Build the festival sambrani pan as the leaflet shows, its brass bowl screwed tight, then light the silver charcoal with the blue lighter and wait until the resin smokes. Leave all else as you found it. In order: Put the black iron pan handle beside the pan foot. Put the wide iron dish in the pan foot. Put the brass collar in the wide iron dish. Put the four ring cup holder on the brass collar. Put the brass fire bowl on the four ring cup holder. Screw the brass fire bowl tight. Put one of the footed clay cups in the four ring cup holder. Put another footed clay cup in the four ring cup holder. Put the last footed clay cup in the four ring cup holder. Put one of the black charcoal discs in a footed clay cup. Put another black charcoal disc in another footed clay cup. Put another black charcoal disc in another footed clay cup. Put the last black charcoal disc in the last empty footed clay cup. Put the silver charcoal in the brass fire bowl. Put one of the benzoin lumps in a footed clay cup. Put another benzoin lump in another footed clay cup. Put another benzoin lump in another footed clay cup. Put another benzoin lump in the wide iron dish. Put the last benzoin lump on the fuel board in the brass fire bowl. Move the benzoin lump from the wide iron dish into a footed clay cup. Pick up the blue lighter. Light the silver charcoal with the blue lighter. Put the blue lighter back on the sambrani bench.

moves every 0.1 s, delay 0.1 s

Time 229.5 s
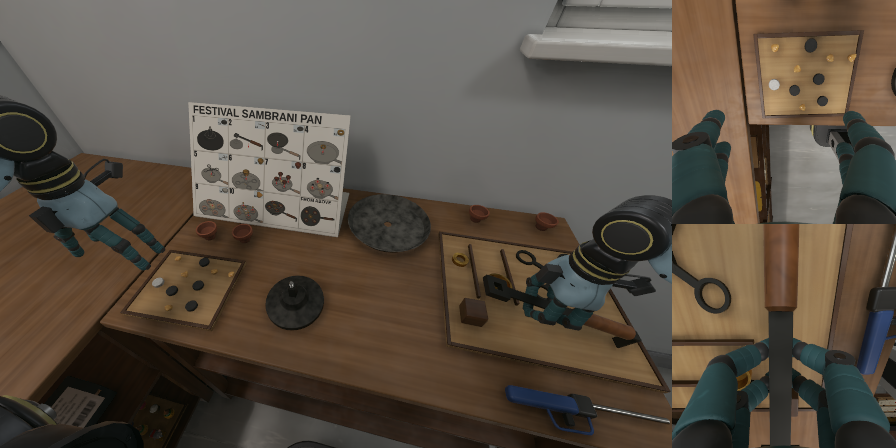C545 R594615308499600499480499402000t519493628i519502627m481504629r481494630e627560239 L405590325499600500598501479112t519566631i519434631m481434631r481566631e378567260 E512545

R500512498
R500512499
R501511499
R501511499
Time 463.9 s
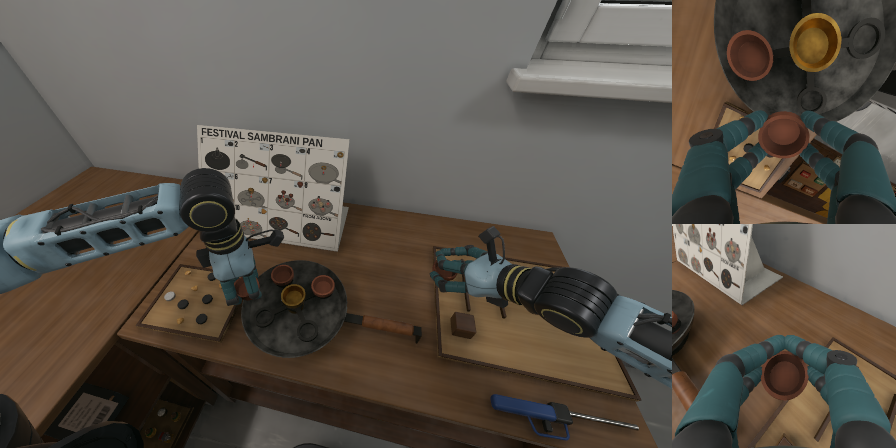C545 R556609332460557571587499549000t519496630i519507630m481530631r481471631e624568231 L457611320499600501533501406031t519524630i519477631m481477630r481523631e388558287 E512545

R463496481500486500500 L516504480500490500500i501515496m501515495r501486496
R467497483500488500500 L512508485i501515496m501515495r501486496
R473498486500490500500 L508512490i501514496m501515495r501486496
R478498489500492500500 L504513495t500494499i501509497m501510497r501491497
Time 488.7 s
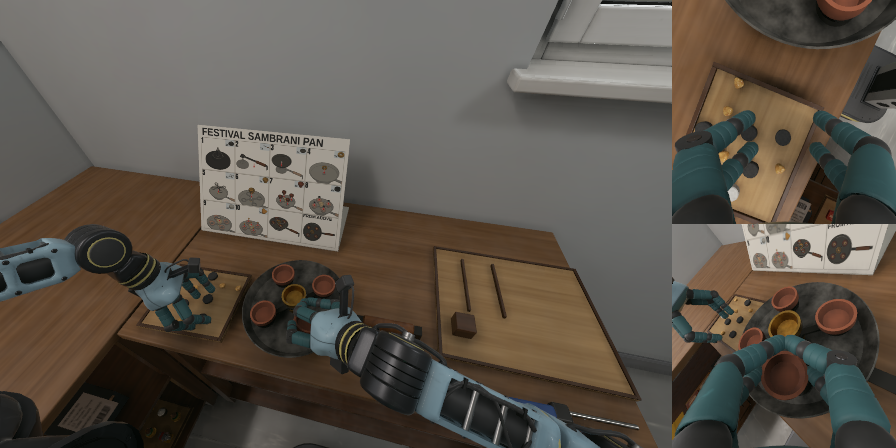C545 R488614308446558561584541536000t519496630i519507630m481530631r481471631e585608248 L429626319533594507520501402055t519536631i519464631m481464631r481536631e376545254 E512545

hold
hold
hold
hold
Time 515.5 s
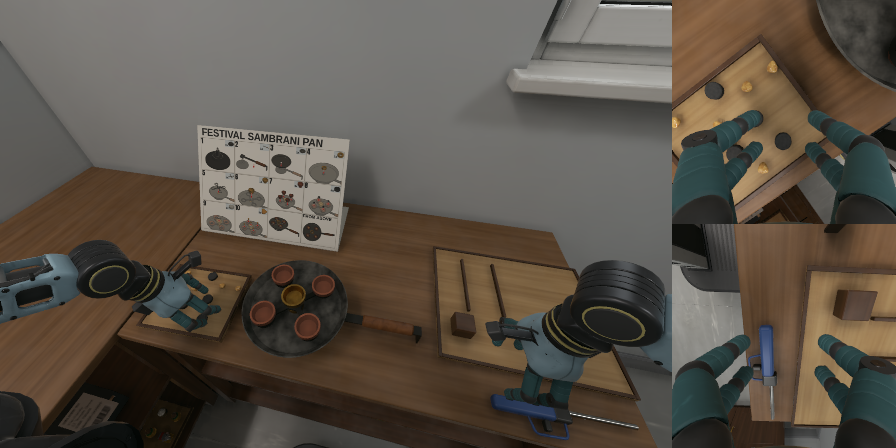C545 R576617285500600501517499598065t519459632i519541631m481541631r481459631e626562227 L428629321525594523567501426046t519531631i519469631m481469631r481531631e375543252 E512545

Lt500511502i500489502m500489502r500510502
Lt500523502i500477502m500477502r500523502
Lt500526500i500470500m500470500r500530500
Lt500523498i500474498m500474498r500526498
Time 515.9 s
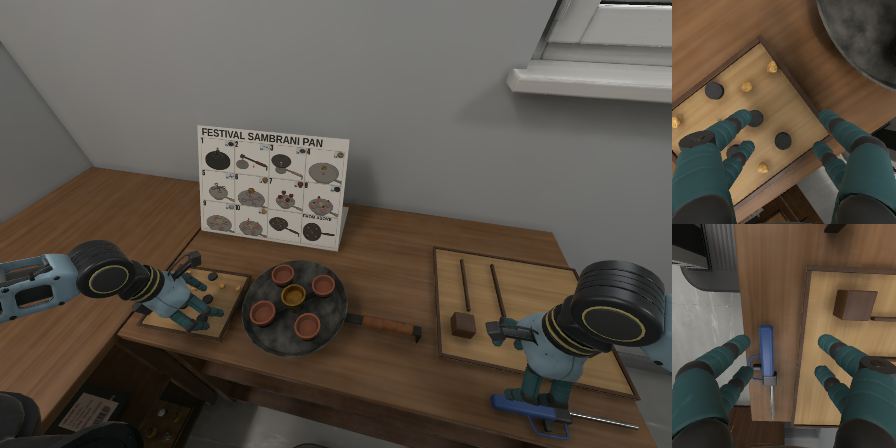C545 R576617285500600501517499598065t519459632i519541631m481541631r481459631e626562227 L428629321525594523567501426085t519551633i519450634m481450634r481550633e375543252 E512545

Lt500515498
hold
hold
hold
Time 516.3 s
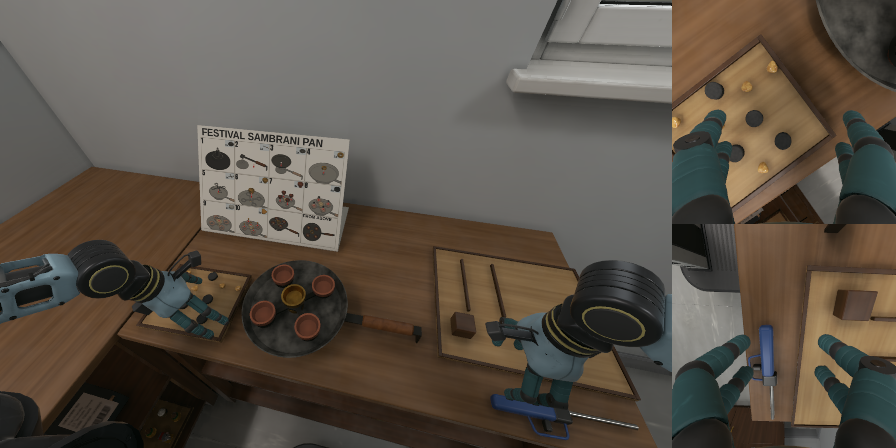C545 R576617285500600501517499598065t519459632i519541631m481541631r481459631e626562227 L428629321525594523567501426112t519566631i519434631m481434631r481565631e375543252 E512545

Lt500488500i500511500m500511500r500488500
Li500512500
Lt500490499m500511499r500489499
Lt500490499i500509499m500510499r500490499
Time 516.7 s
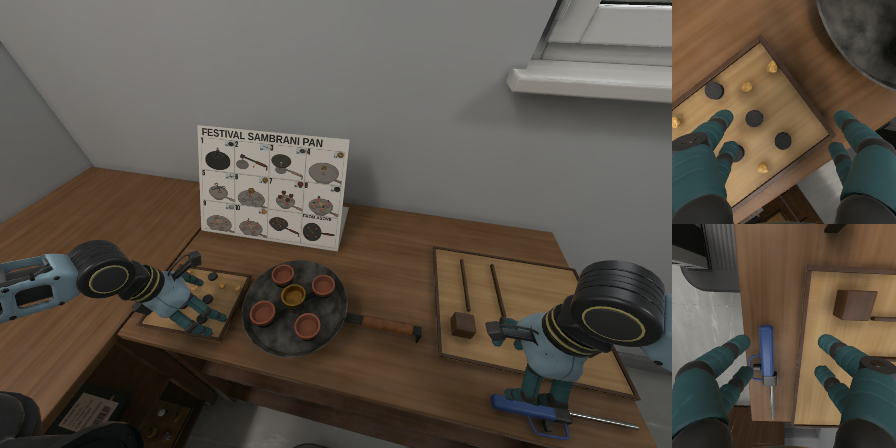C545 R576617285500600501517499598065t519459632i519541631m481541631r481459631e626562227 L428629321525594523567501426096t519556632i519444632m481443632r481556632e375543252 E512545

Lt500489499i500510500m500511500r500489498
Lt500488493i500511497m500512494r500487492
Lt500486486i500511491m500512488r500485486
Lt500484483i500513485m500517482r500484483
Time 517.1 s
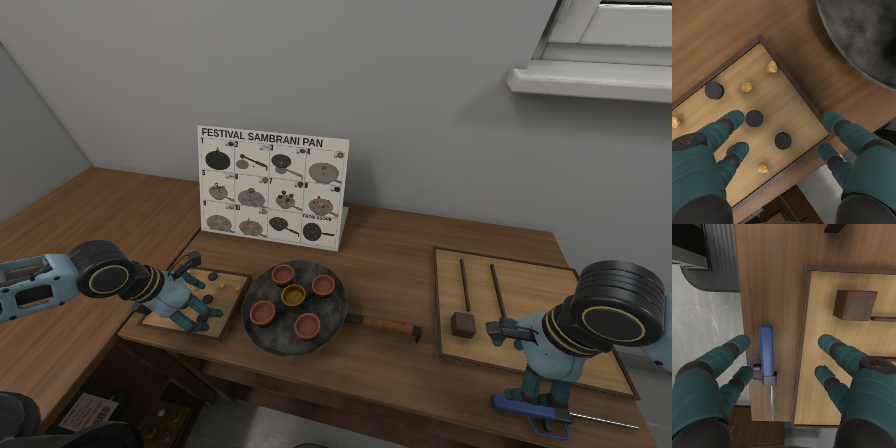C545 R576617285500600501517499598065t519459632i519541631m481541631r481459631e626562227 L428629321525594523567501426066t519539625i519457629m481458627r481540625e375543252 E512545

Lt499487486i500515483m500514485r500487486
Lt500491491i500513487m500511489r500490490
Lt500497496i500510490m500504495r500497496
Lt500498498i500503496m500502497r500498497
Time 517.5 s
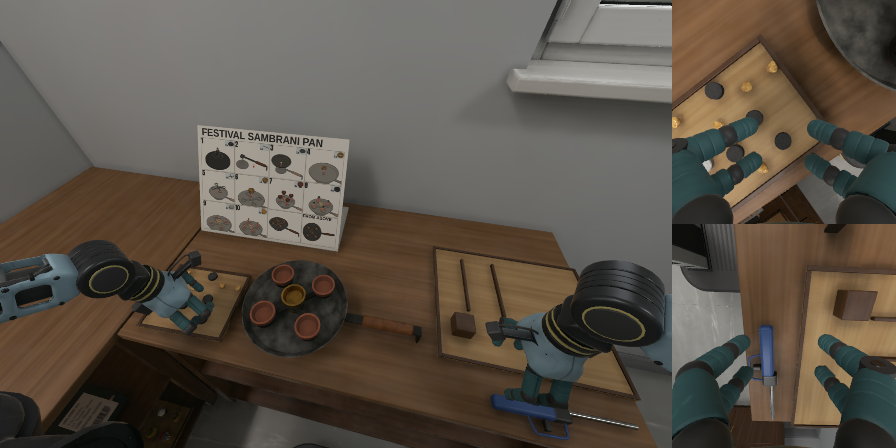C545 R576617285500600501517499598065t519459632i519541631m481541631r481459631e626562227 L428629321525594523567501426038t519526611i519472613m481473612r481526611e375543252 E512545

Li500502497m500502497r500498498
Li500501500m500502499r500498499
Lt500497498i500505498m500505498r500495498
Lt500499499i500502499m500502499r500498499
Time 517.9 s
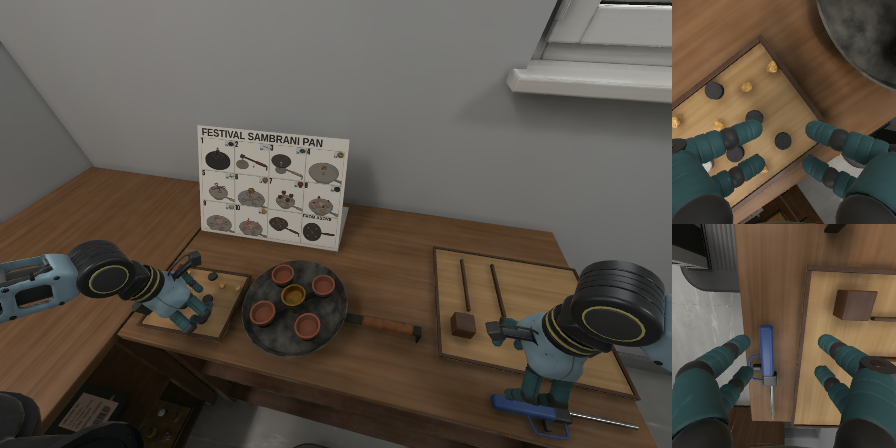C545 R576617285500600501517499598065t519459632i519541631m481541631r481459631e626562227 L428629321525594523567501426034t519525609i519475610m481475610r481525609e375543252 E512545

L500500500t500500501i500500499m500500499r500501500
L501501500t500501501m500499500r500502501
L502502501
L503503502
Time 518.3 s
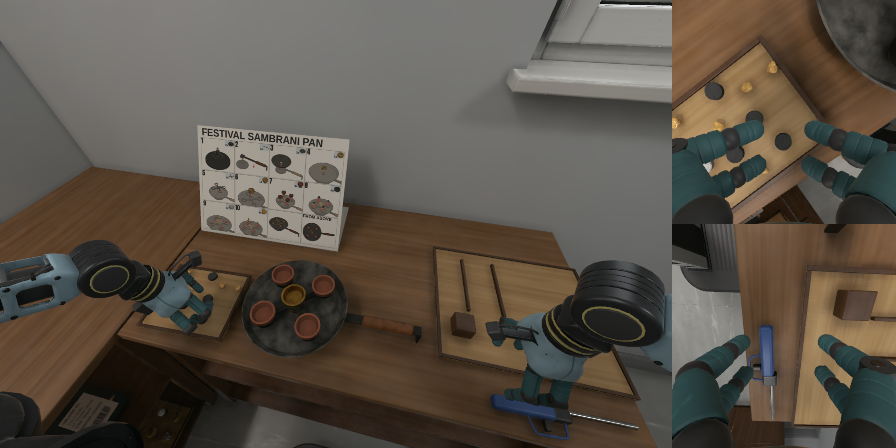C545 R576617285500600501517499598065t519459632i519541631m481541631r481459631e626562227 L428629322525594523567501426032t519524609i519476609m481476609r481524609e375544253 E512545

L503504502
L503504502
L503503501500499500500
L502502501
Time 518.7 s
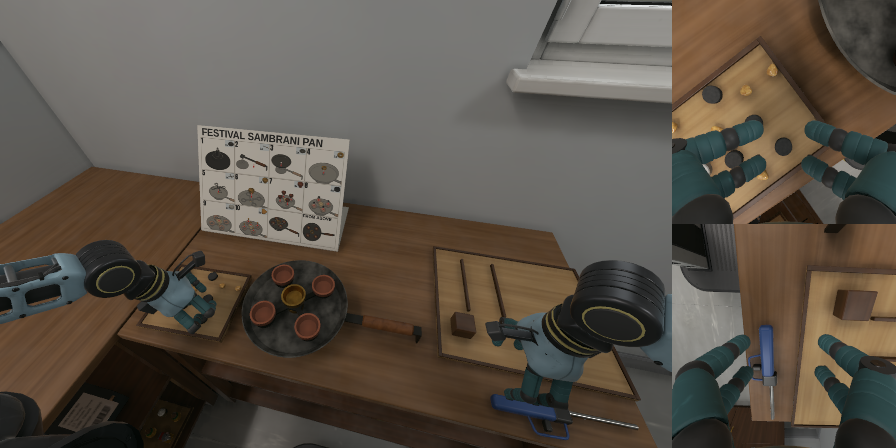C545 R576617285500600501517499598065t519459632i519541631m481541631r481459631e626562227 L429631323525594523567501426033t519524609i519476609m481476609r481524609e375544254 E512545

L501501500
hold
hold
L500502499
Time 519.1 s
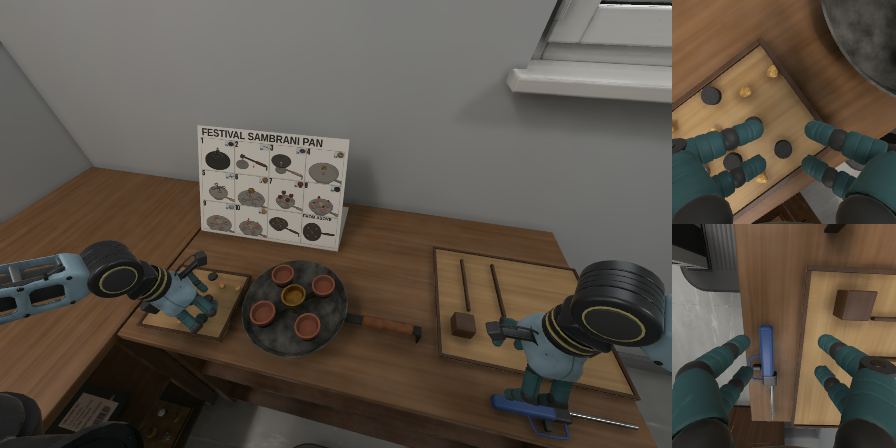C545 R576617285500600501517499598065t519459632i519541631m481541631r481459631e626562227 L430631323525594524567501426033t519524609i519476609m481476609r481524609e375545255 E512545

L500505499
L500509499
L500512499
L500514499
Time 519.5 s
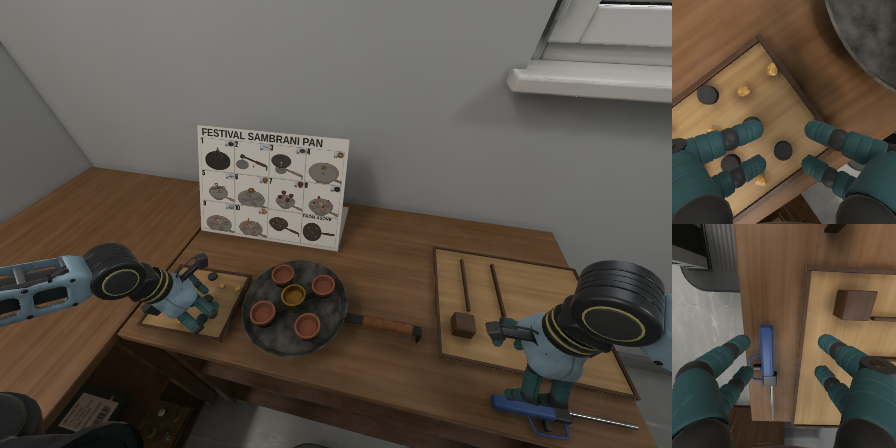C545 R576617285500600501517499598065t519459632i519541631m481541631r481459631e626562227 L430634323525594523567501426033t519524609i519476609m481476609r481524609e375546256 E512545

L499514499
L499513499
L500511499
L500508499
